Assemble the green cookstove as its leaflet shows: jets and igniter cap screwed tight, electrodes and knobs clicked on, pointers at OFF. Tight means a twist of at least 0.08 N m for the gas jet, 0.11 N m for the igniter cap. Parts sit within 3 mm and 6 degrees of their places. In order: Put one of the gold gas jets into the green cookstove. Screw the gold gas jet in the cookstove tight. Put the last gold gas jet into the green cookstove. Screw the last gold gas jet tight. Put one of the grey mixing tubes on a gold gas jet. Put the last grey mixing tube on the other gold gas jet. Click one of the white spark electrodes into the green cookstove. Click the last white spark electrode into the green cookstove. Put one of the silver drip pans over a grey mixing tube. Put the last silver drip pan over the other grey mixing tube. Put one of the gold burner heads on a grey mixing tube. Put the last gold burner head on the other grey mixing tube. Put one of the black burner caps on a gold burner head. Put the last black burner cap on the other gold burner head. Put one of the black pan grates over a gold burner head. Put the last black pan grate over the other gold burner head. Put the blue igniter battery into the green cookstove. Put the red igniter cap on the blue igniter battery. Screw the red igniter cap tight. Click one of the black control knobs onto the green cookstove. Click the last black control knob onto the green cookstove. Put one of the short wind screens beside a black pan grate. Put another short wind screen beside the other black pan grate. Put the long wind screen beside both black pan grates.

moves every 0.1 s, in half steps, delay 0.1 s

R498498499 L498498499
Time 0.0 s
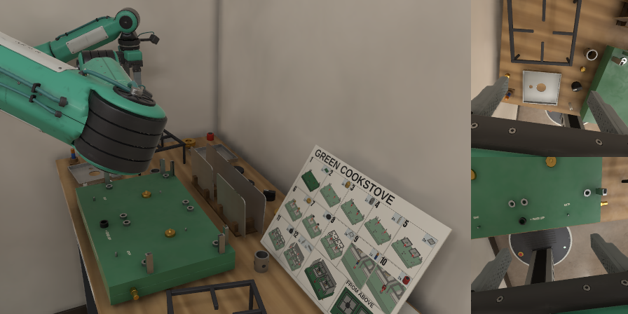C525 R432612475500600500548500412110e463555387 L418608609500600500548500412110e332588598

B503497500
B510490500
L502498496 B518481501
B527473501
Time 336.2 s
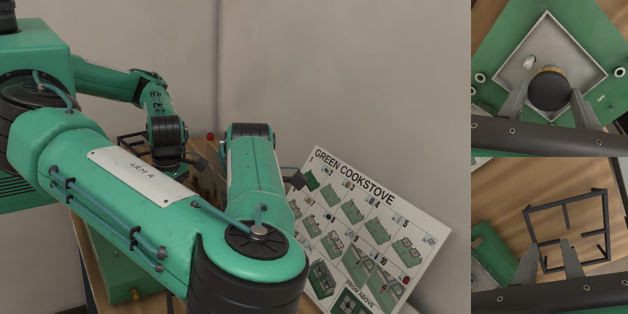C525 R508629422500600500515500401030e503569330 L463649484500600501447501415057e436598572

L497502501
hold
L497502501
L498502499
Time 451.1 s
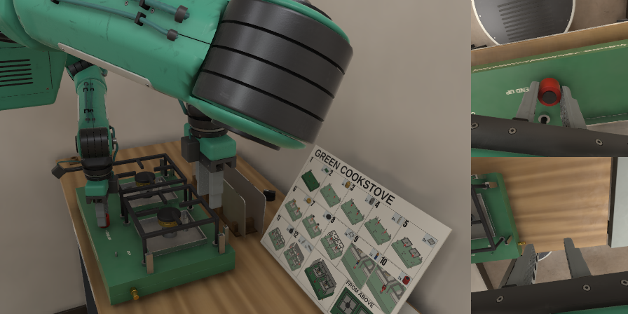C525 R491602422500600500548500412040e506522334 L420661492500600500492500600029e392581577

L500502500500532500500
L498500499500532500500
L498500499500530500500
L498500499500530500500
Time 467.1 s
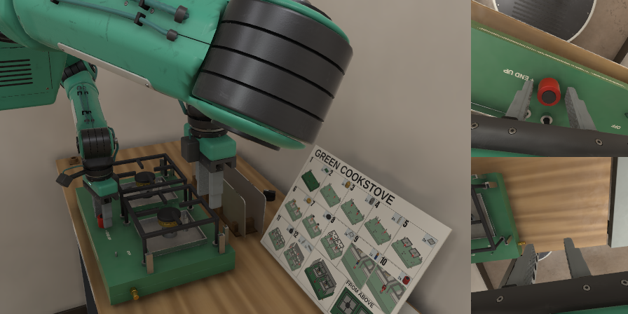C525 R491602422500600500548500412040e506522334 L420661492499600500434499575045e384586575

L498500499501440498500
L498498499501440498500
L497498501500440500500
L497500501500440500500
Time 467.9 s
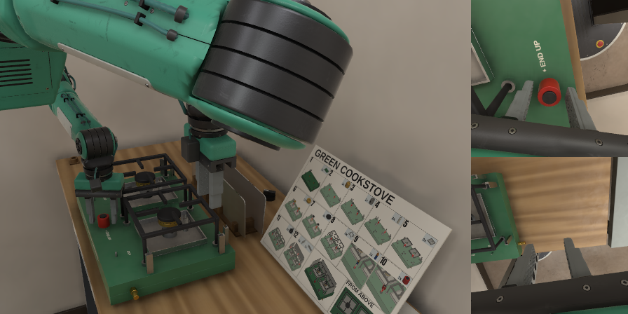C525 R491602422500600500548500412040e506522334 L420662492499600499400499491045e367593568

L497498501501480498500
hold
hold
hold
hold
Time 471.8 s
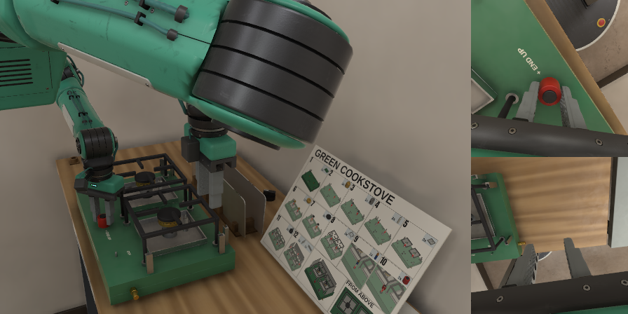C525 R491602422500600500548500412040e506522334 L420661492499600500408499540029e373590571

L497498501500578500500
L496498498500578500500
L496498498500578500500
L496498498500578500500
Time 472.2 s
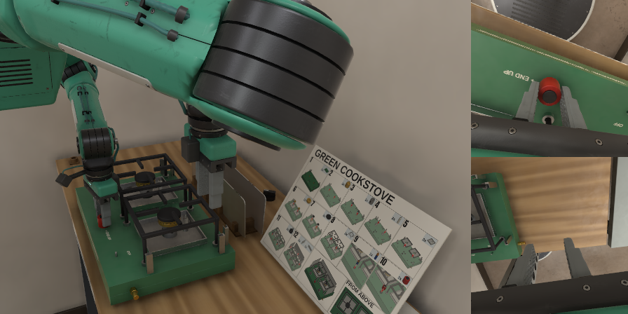C525 R491602422500600500548500412040e506522334 L420661492499600500447499585029e384586575

L498498499498576499500
L498498499498576499500
L498498499500578500500
L498498499500578500500
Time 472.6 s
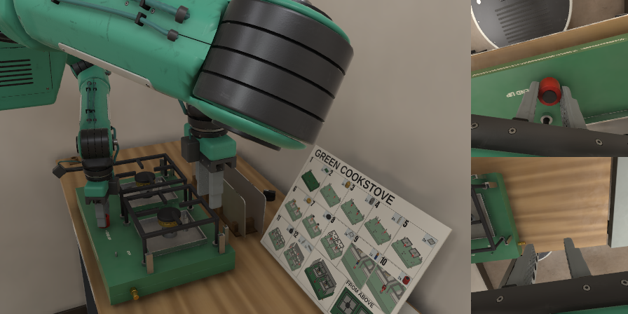C525 R491602422500600500548500412040e506522334 L420661492499600500504500600029e395580577

L496498498498578499500
L496498500500578500500
L496498500500578500500
L498498499500576500500
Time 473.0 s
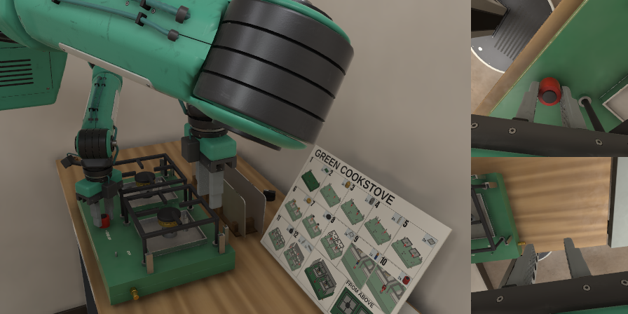C525 R491602422500600500548500412040e506522334 L420661492500600501560500580029e408574577

L498498499500576500500
L498498499498578499500
L497498501500570500500
L497498501500540500500
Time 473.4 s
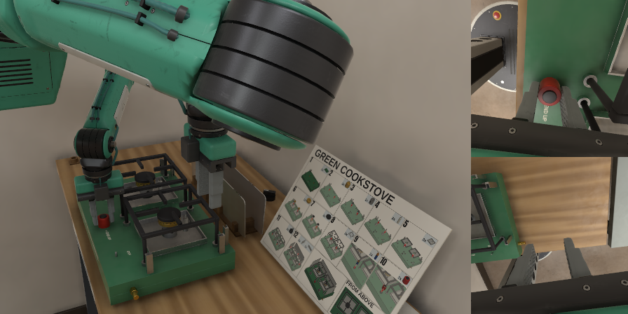C525 R491602422500600500548500412040e506522334 L420662492500600500594500533029e421566575

hold
L497498501500502500500
hold
hold
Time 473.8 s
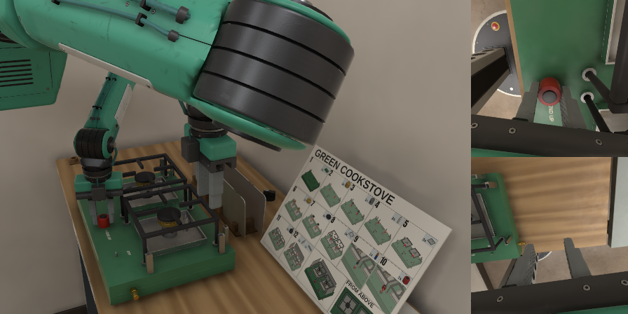C525 R491602422500600500548500412040e506522334 L420662492500600501598500522029e425563573

L497500501500500500516
hold
hold
hold
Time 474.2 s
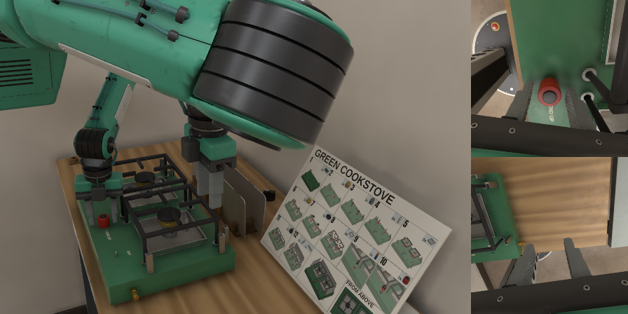C525 R491602422500600500548500412040e506522334 L420662492500600501598500522045e425563573

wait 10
L498498499500494500500
L498498499500472500500
L497500501500450500500
L497500503501440498500
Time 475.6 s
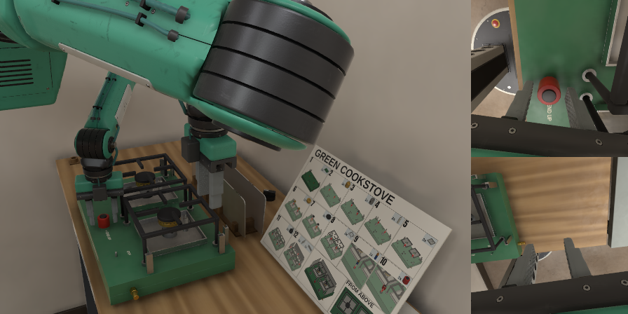C525 R491602422500600500548500412040e506522334 L420661492500600501595500531045e424565574

L495498502501440498500
L496498500500440500500
L497500501500440500500
L497500501501440498500
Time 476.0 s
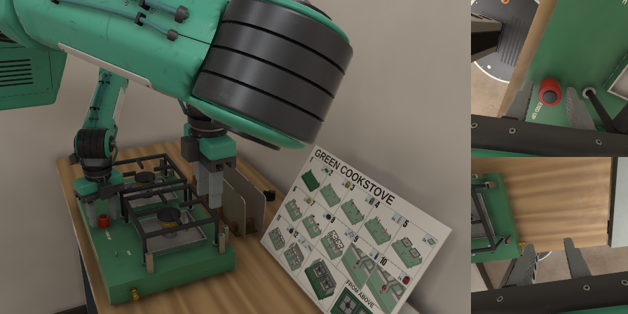C525 R491602422500600500548500412040e506522334 L420661492499600501571500570045e413571577

L497500501501440498500
L498500499500440500500
L497500501500440500500
L497498501501440498500
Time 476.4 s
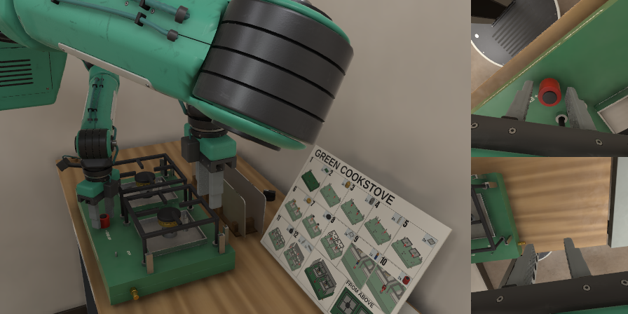C525 R491602422500600500548500412040e506522334 L420662492499600501532499595045e403576577

L499498502501440498500
L498500499500440500500
L498500499500440500500
L497500501501440498500
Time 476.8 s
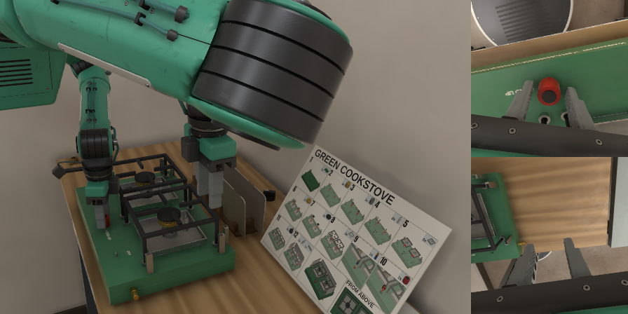C525 R491602422500600500548500412040e506522334 L420661492499600501486499599045e394581577

L497500501501440498500
L498498499500440500500
L498498499500442500500
L497500501500442500500
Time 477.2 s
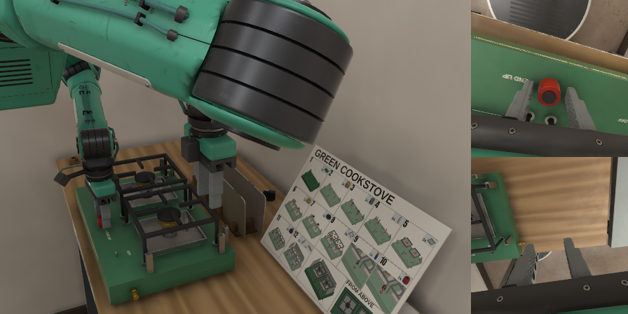C525 R491602422500600500548500412040e506522334 L420661492499600500443499582045e385585575

L497500501501440498500
L498500499501438498500
L498500499500440500500
L497500501500440500500
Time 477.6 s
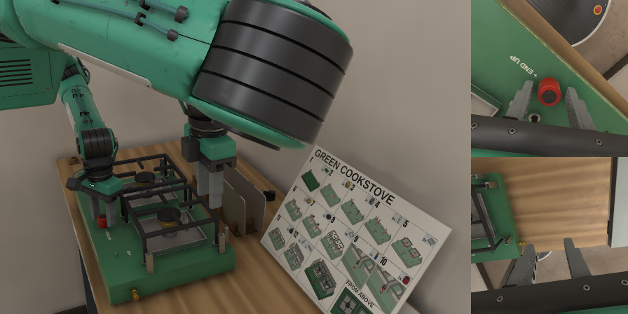C525 R491602422500600500548500412040e506522334 L420662492499600500412499548045e377589572

L498498499500440500500
L498498499500440500500
L498500499501440498500
L496500500501446498500
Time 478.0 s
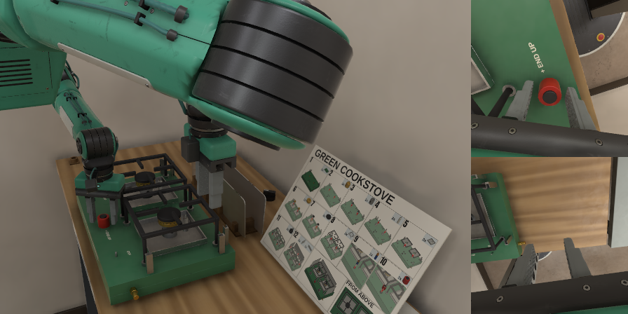C525 R491602422500600500548500412040e506522334 L420661492499600499400499503045e369593568

L496498500500470500500
L497498501500490500500
L500500500
hold
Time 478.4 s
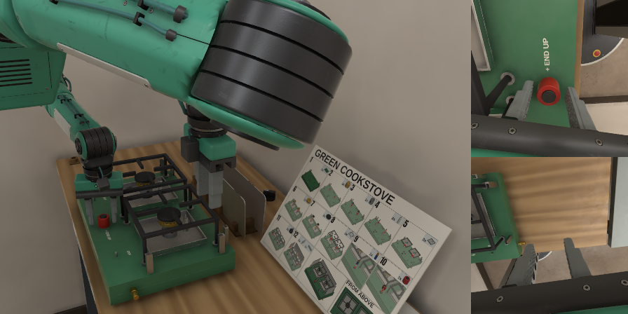C525 R491602422500600500548500412040e506522334 L420661492499600499403499477045e364594566

hold
hold
hold
L497498501500500500493
hold
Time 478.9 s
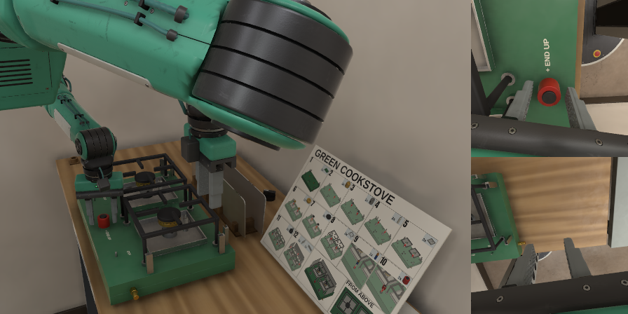C525 R491602422500600500548500412040e506522334 L420662492499600499403499478045e364594566

L499500502500500500493
hold
L498498499500500500493
hold
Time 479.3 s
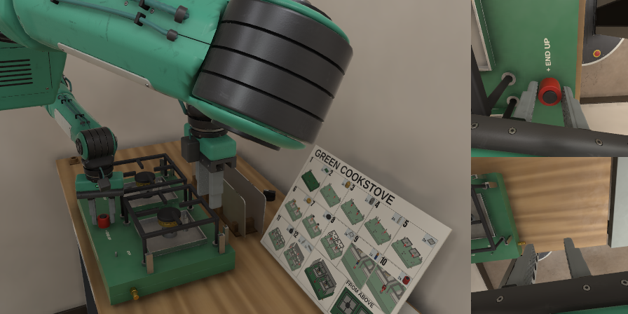C525 R491602422500600500548500412040e506522334 L420662492499600499403499478029e365594566

L498498499500502500493
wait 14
L497498501
hold
hold
hold
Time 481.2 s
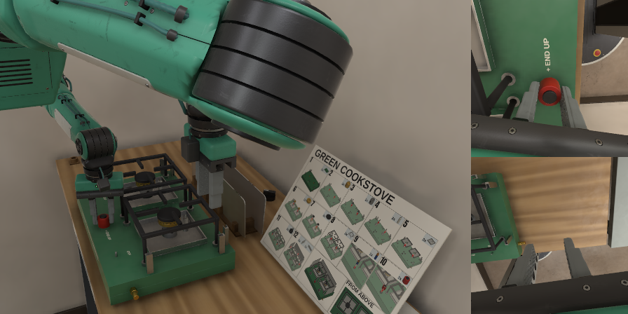C525 R491602422500600500548500412040e506522334 L420662492499600499402499478029e365594566

hold
L497498501500506500500
L497498501500536500500
L498498499500564500500
L498498499500576500500
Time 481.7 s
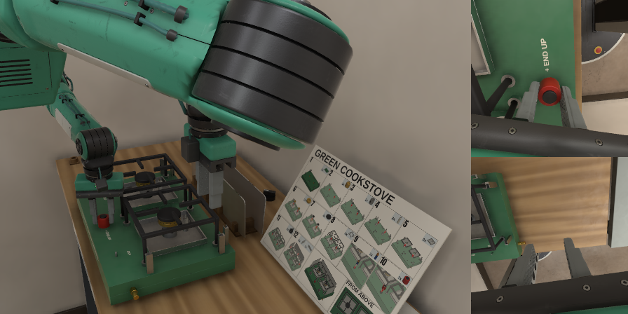C525 R491602422500600500548500412040e506522334 L420662492499600499401499490029e367594567

L498498499500578500500
L498498499500578500500
L498498499500578500500
L498498499500578500500
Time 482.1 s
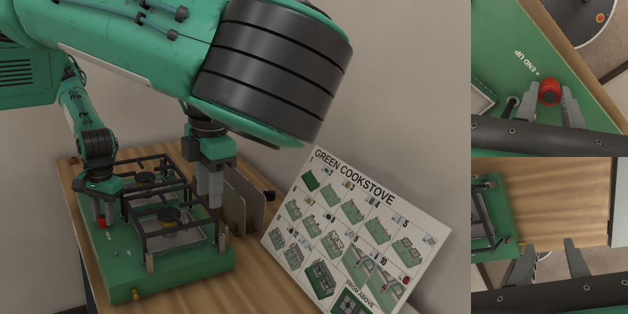C525 R491602422500600500548500412040e506522334 L420662492499600500412499547029e376589572

L498498499500578500500
L498498499500578500500
L498498499498576499500
L498498499498578499500
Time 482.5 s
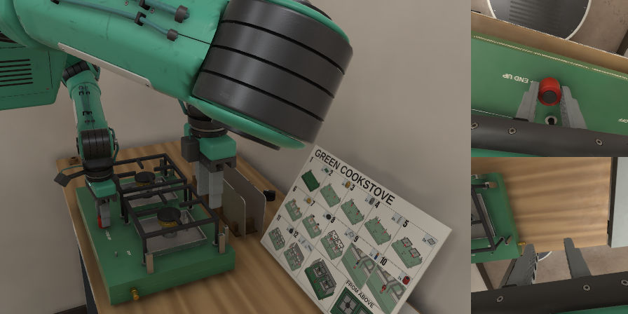C525 R491602422500600500548500412040e506522334 L420662492499600501454499589029e387585575

L498498499500578500500
L498498499500578500500
L498498499500576500500
L497498501500578500500
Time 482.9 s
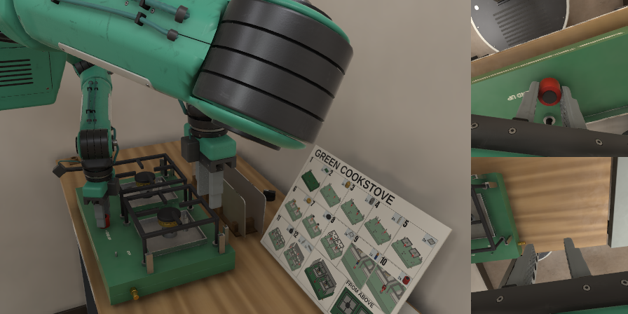C525 R491602422500600500548500412040e506522334 L420662492499600501512499599029e399579577

L497498501500578500500
L497498501500576500500
L496498498500576500500
L496498498500578500500
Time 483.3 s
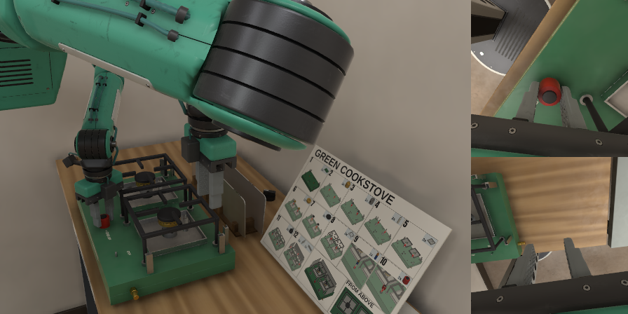C525 R491602422500600500548500412040e506522334 L420662492500600501565499576029e411572577

L496498498500578500500
L496498500500570500500
L497498501500542500500
hold
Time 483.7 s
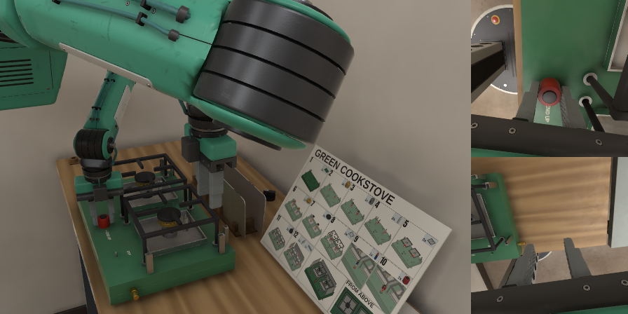C525 R491602422500600500548500412040e506522334 L420662492501600501596499527029e425564573

hold
hold
L497500501500500500516
hold
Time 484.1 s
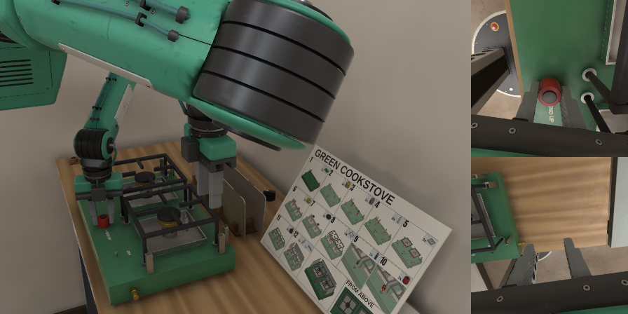C525 R491602422500600500548500412040e506522334 L420662492501600501598499522029e426563573

hold
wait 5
L497498501
hold
hold
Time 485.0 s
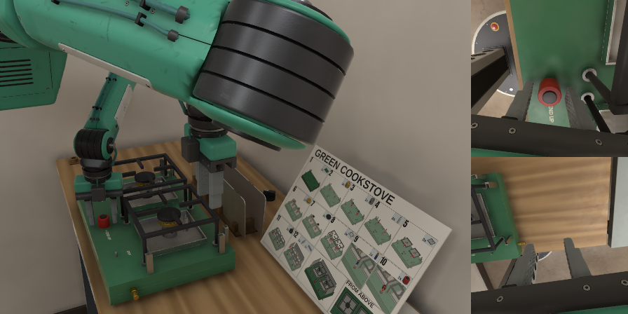C525 R491602422500600500548500412040e506522334 L420662492500600501598499522045e426563573

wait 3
L497500501500494500500
L497500501500472500500
L497498501500450500500
L496498500501440498500
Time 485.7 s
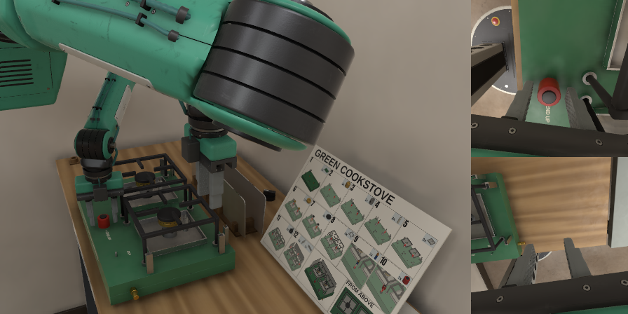C525 R491602422500600500548500412040e506522334 L420662492500600501593500536045e424564574

L496500500501440498500
L497500501500440500500
L497500501500440500500
L497500501500440500500
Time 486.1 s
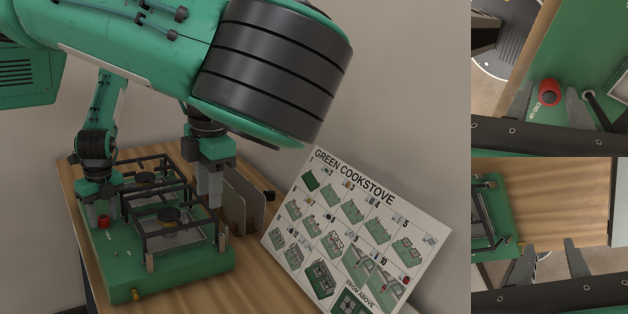C525 R491602422500600500548500412040e506522334 L420662492499600501567499574045e414570576

L497500501501440498500
L498500499501440498500
L498498499500440500500
L497498501500440500500
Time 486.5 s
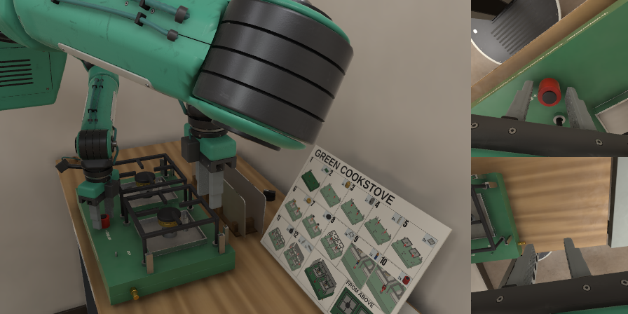C525 R491602422500600500548500412040e506522334 L420662492499600501526499596045e404576577

L497500501501440498500
L498500499501442498500
L498500499500440500500
L497500501500440500500
